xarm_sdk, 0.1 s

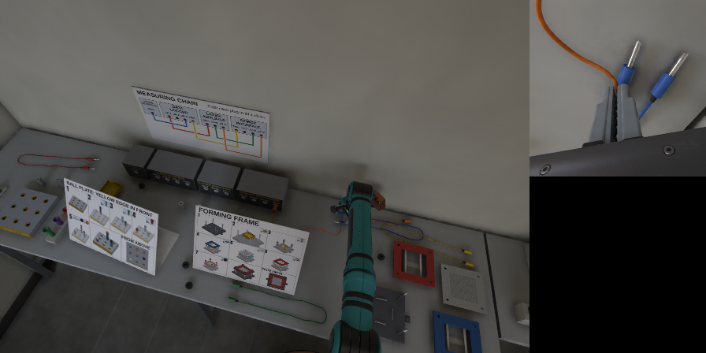R 741 -196 44, 0 0 -100, 92 40 0, 3. Base. Camera 136 198 1268, 57 -3 -82, -4 -100 1
arm.set_servo_cartesian([741.1, -196.3, 44.3, 179.9, 0.2, 113.6])
arm.set_gripper_position(21)
base.move(0.0, 0.0, 0.0)

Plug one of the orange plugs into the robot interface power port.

arm.set_servo_cartesian([763.4, -161.5, 38.1, 180.0, 0.1, 102.9])
arm.set_gripper_position(0)
